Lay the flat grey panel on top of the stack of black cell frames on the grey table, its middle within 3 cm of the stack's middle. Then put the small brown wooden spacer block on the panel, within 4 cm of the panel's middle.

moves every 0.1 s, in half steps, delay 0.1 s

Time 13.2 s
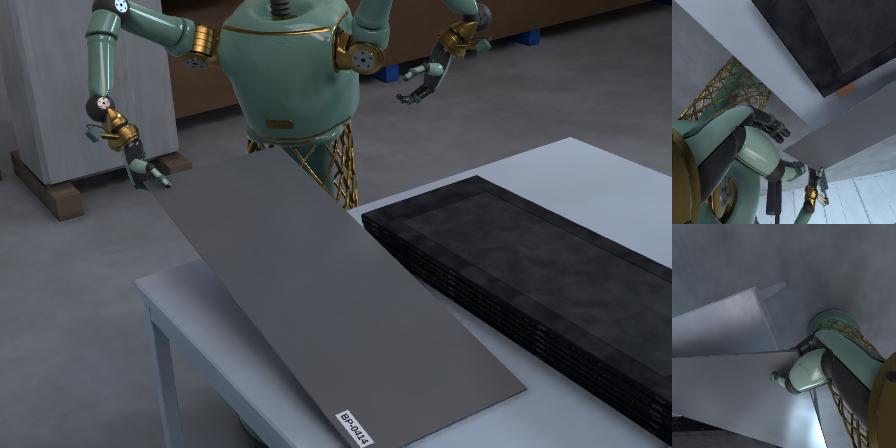C527 R412688669583525451483596521000t513534603i518543606m502544604e382618727 L527656701419512443512407465039t512486604i518435605m503434605e524594725

R568436495506502501500
R573442495507502500500
R574446494507504500500
R573448492504504499500
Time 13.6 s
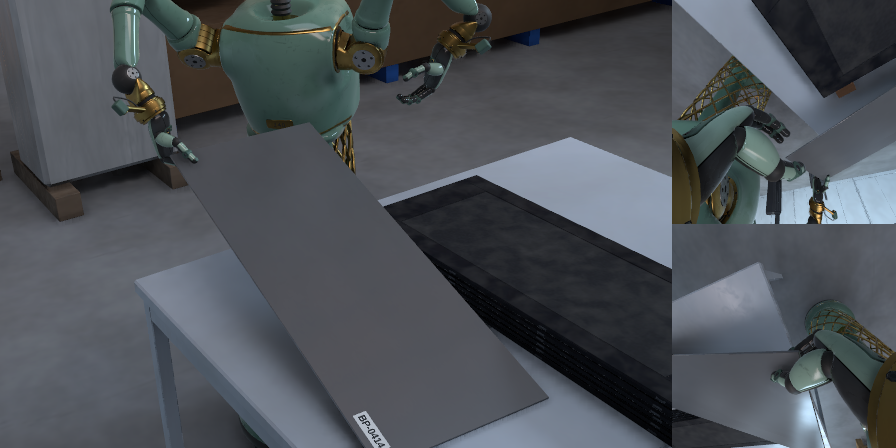C527 R426676667582529450483595527000t513534603i518543606m501544604e394607728 L527656701419512443512407465039t512486604i518435605m503434605e523594725

R573448492504504499500
R573448492504504499500t505533480i496469480 L501498502
R572450490504504499500 L501496502500502500500e497504482
R565456491504502499500 L501496502e495506476
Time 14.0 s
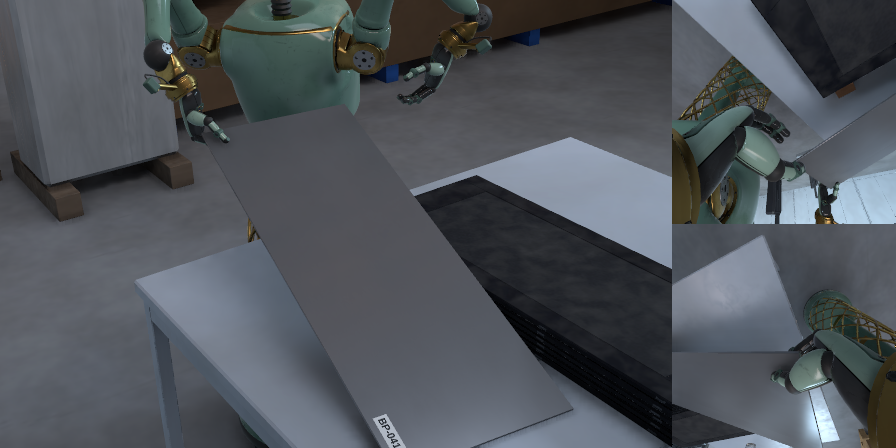C527 R442665664579532448483593531000t513534603i518543606m501544604e408601729 L528656701419511443512407464039t512486604i518435605m503434605e523594725

R554462493503502498500 L502496499e495506479
R536472496502502499500 L500496500e494506482
R522482499 L500496503e496506484
R508490501 L498496504
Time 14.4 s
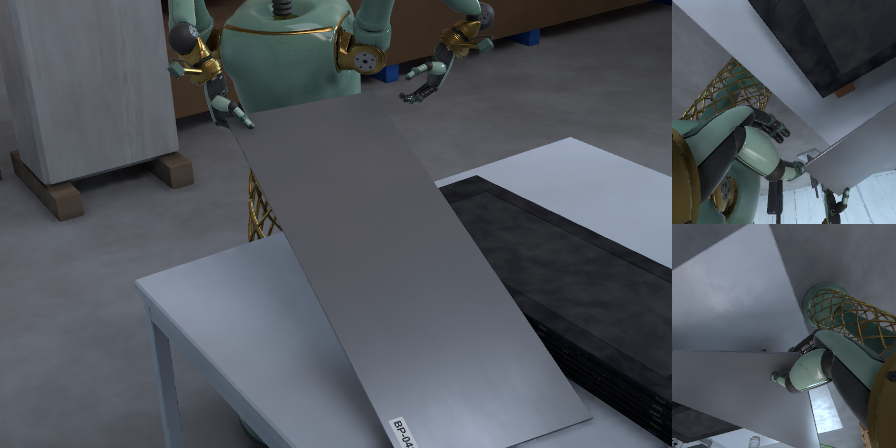C527 R453658662578534448483592535000t513534603i518543606m501544605e418599729 L528655700418512444511407464039t512486604i518435605m503434605e522595721

hold
hold
hold
Rt504532480i496469479
hold
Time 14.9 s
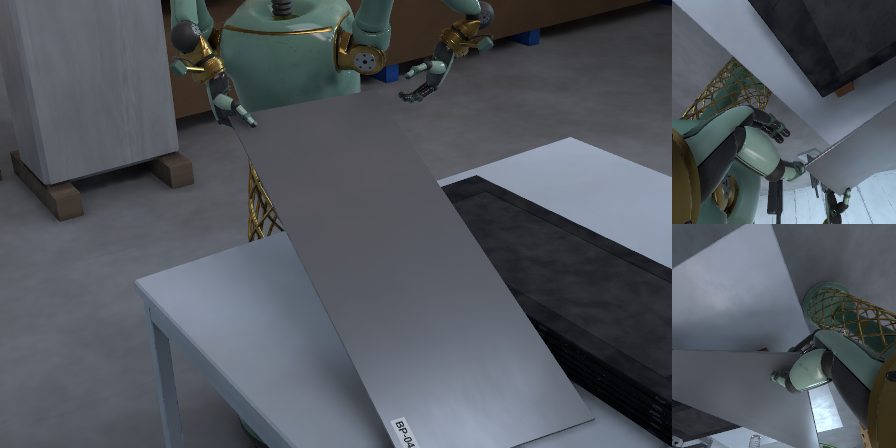C527 R454658662578534448483592534000t513534603i518543606m501544605e419599729 L528655700418512444512407464039t512486604i518435605m503434605e522595720

L498498504
L495498504
hold
L498500504
Rt503532480m503488493
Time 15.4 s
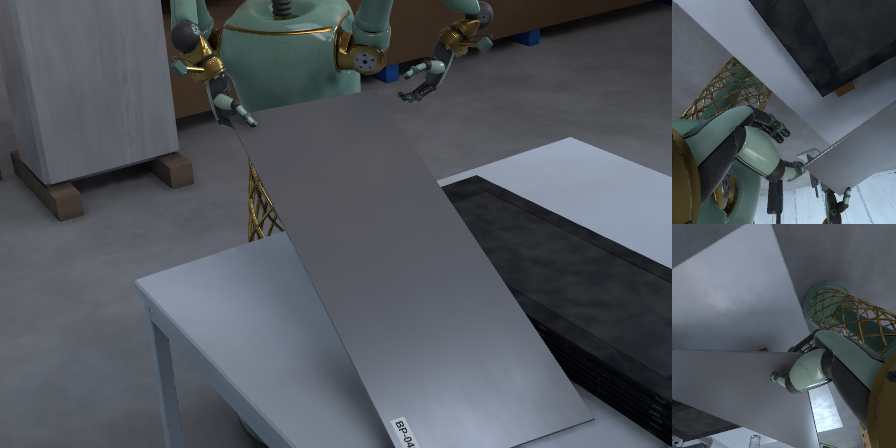C527 R454658662578534448483592534000t513534603i518543606m501544604e419599729 L528655700418512444512407464039t512486604i518435605m503434605e521595720

hold
L494500502m500501500
L487502495e487506482
L474502484t501498500i500501500e476506473
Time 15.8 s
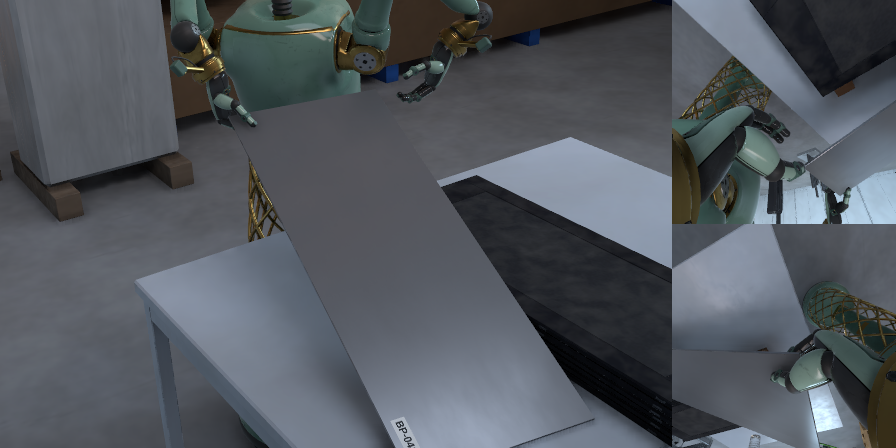C527 R454658662578534448483592534000t513534603i518543606m506544604e419599729 L527655700418511444512407464039t512487604i518435605m503435605e521595720

L460504475t501491499i500505499m500502500e465504476
L452506471t501496500i500502500m500501500e459504480
L449508470t501488498i500508499m500504499e456508483
L449506470t500501500i500500501m500500501
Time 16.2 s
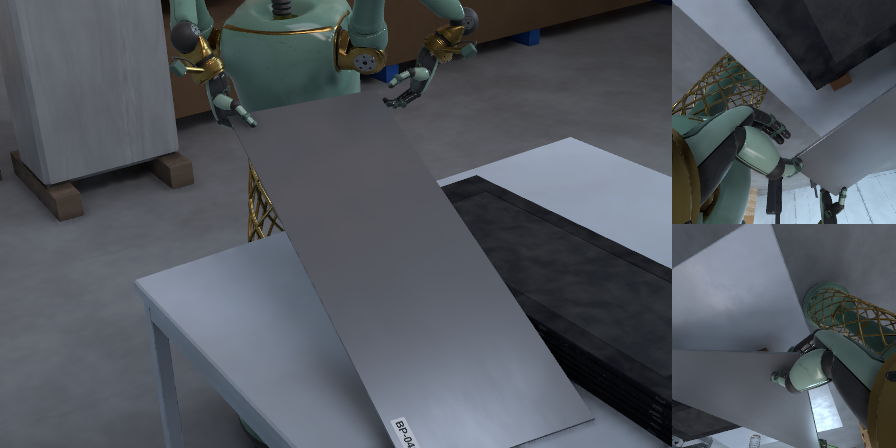C527 R454658662578534448483592535000t513534603i518543606m506544604e419599729 L517657693418512444511407464030t513480604i518438605m504437605e511596715

L449506470t499504501m500501501
L457506474
L471504484i500498500
L483500493
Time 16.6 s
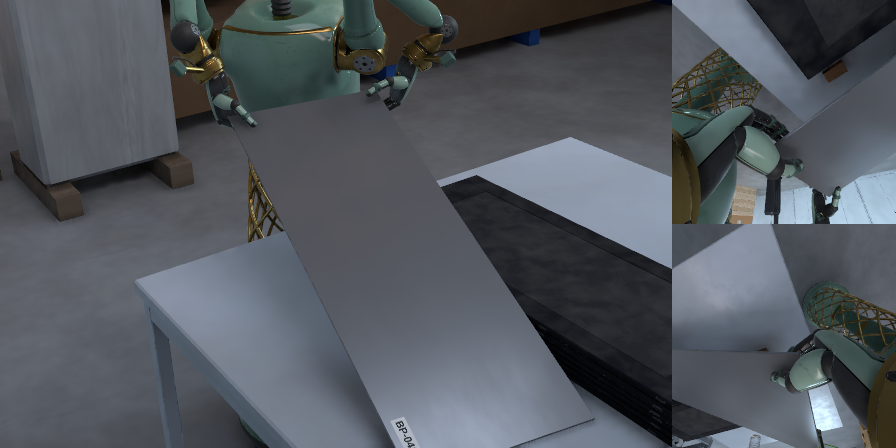C527 R454658662578534448483592535000t513534603i518543606m506544604e419599729 L508658687418512444511407464033t512484605i518438606m504438606e503598714

hold
L500500503498502501500
hold
L500500503500500500500t500494500i500505500m500506500
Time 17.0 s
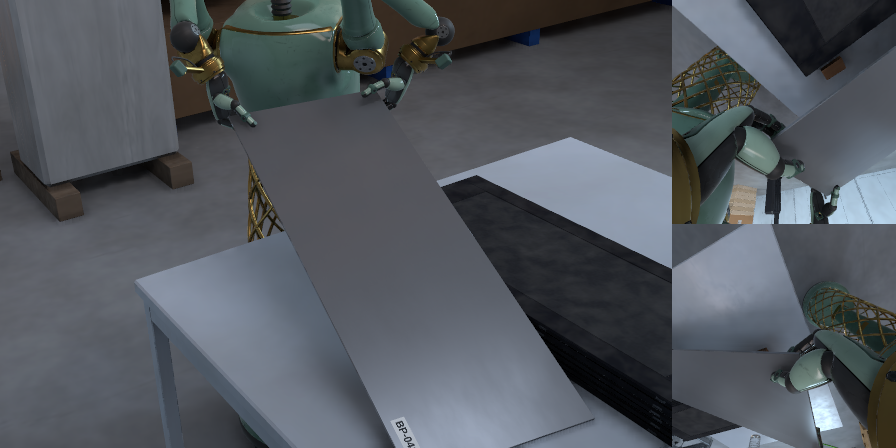C527 R454658662578534448483592535000t513534603i518543606m506544604e419599729 L507658686418511444512407465034t512484605i518437605m504438606e502598714

hold
Li500505500m500506500
Lt500495500i500506500m500506500
Lt500495500i500506500m500506500
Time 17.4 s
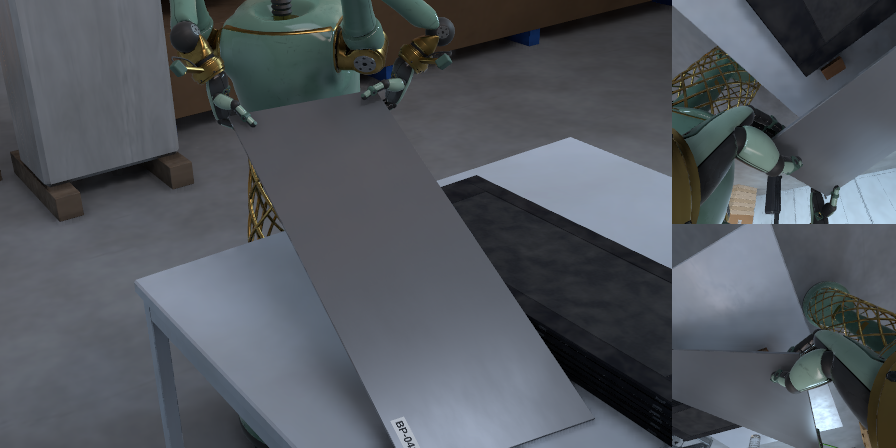C527 R454658662578534448483592535000t513534603i518543606m506544604e419599729 L507658686418511444512407464023t512479605i518442605m504444606e502598713

Li500506500m500506500
Lt500495500i500506500m500506500
Lt500495500i500506500m500506500
Rt504532481i496468479 Lt500495500i500506500m500506500
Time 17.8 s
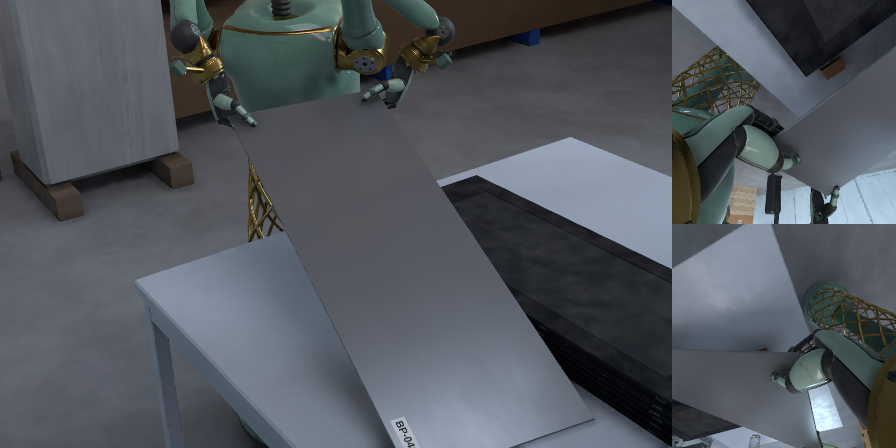C527 R454658662578534448483592535000t513534603i518543606m506544604e419599729 L507658686418511444512407464011t513473605i518449606m504451606e502598713

Lt500495500i500506500m500506500
Lt500495500i500506500
Lt501492498i500505498m500503498
Lt503477490i499514493m500508495
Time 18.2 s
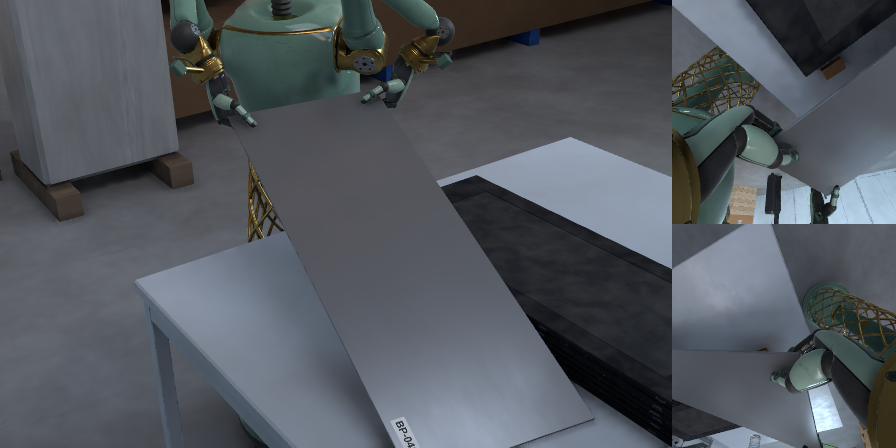C527 R454658662578534448483592534000t513534603i518543606m506544604e419599729 L507658686418511444512407464002t513470605i518456606m503456607e502598713

Lt505465478i498522486m501512491
Lt506463475i496523485m501514491
Lt506462475i494524486m502515492
Li496525485m502515492
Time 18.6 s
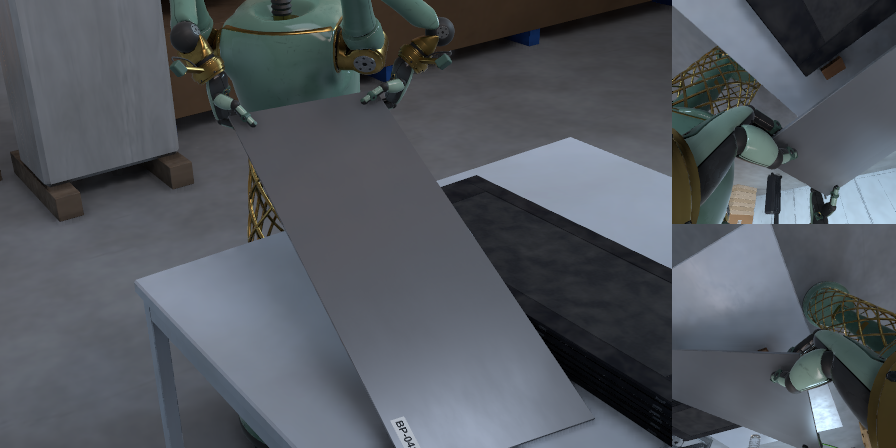C527 R454658662578534448483592535000t513533603i518543606m506544604e419599729 L507658686418511444512407464000t513467604i518457605m503457605e502598713

Lt506463476
Lm501515491
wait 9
R500496503500502497500t505532481 L501494502500500497500
R500498503503502493500 L502486499501502494500
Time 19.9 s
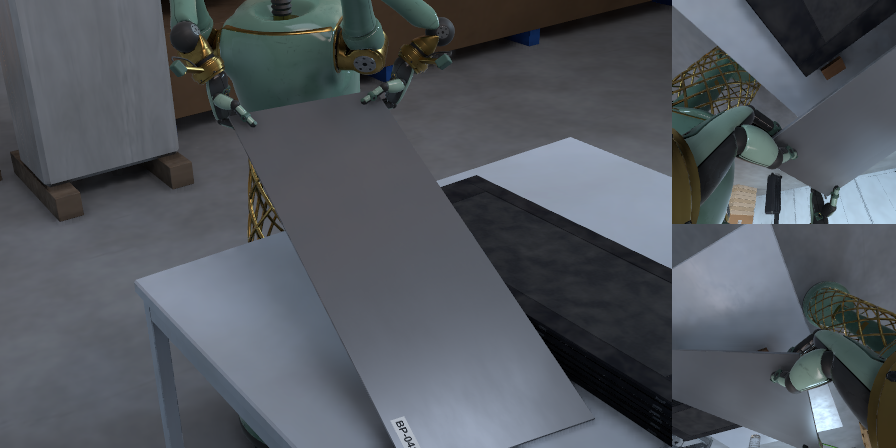C527 R454658662578534448483592535000t513533603i518543606m506544604e419599729 L507658686418512444511407464000t513467604i518457605m504457605e502598713

R501500502503504488500 L504476495503504490500
R501504502506504484500 L503466490505506487500
R502510499506504481500t506535479 L502460486506506484500i497526483m501517489
R505514496506504478500 L503454483504506482500
